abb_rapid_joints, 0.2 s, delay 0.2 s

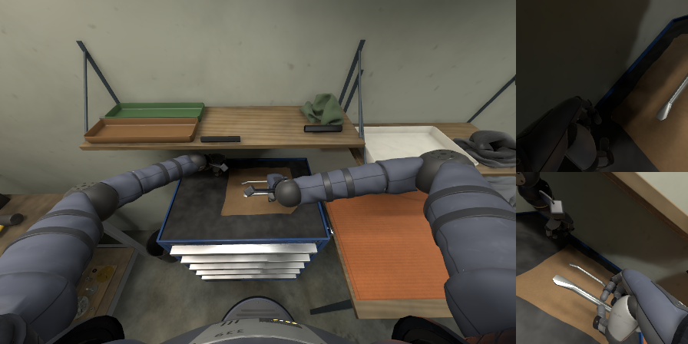R joints 80 30 -110 114 26 -71 104, 504 -44 1095, 9 9 -99, 100 4 9, 1, tips 17 34 107, 19 56 108, 6 45 64, -10 42 58, -22 41 52. L joints 63 31 -88 63 49 -29 35, 699 179 1011, 11 -4 -99, -95 29 -12, 15, tips 17 -26 107, 17 -68 108, 7 -43 74, -10 -40 66, -21 -39 59. Torso joints 940. Base. Head 0 49. Camera 129 0 1648, 66 0 -75, 0 -100 0
T_ROB_R: MoveAbsJ [80.2,29.7,-110.0,114.3,26.0,-70.6,104.2], vmax, fine, tool0;
T_ROB_R: g_MoveTo 1.1;
T_ROB_R: Set_thumb [17.4,34.2,106.9];
T_ROB_R: Set_index [18.6,56.0,108.0];
T_ROB_R: Set_middle [6.5,44.6,64.2];
T_ROB_R: Set_ring [-10.5,42.0,57.6];
T_ROB_R: Set_little [-21.8,41.1,52.3];
T_ROB_L: MoveAbsJ [63.4,30.8,-88.5,62.6,49.4,-28.7,35.2], vmax, fine, tool0;
T_ROB_L: g_MoveTo 15.1;
T_ROB_L: Set_thumb [17.2,-25.6,106.7];
T_ROB_L: Set_index [17.3,-67.9,108.2];
T_ROB_L: Set_middle [6.5,-43.4,74.4];
T_ROB_L: Set_ring [-10.1,-40.2,65.8];
T_ROB_L: Set_little [-21.2,-38.9,59.4];
Set_torso [939.5];
Set_base [0.0,0.0,0.0];
Set_head [0.1,48.6];

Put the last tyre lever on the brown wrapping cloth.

T_ROB_R: MoveAbsJ [75.7,24.6,-110.8,100.8,24.5,-63.2,103.2], vmax, fine, tool0;
T_ROB_R: g_MoveTo 0.0;
T_ROB_R: Set_thumb [17.7,38.2,105.3];
T_ROB_R: Set_index [19.5,51.2,104.9];
T_ROB_R: Set_middle [6.5,44.7,64.2];
T_ROB_R: Set_ring [-10.6,42.2,57.3];
T_ROB_R: Set_little [-21.4,41.1,52.2];
T_ROB_L: MoveAbsJ [63.4,30.8,-88.5,62.5,49.3,-28.6,35.2], vmax, fine, tool0;
T_ROB_L: Set_thumb [17.1,-25.7,106.7];
T_ROB_L: Set_index [17.5,-67.5,108.1];
T_ROB_L: Set_middle [6.5,-43.4,74.6];
T_ROB_L: Set_ring [-10.3,-40.1,65.4];
T_ROB_L: Set_little [-20.9,-38.8,59.5];
Set_torso [940.5];
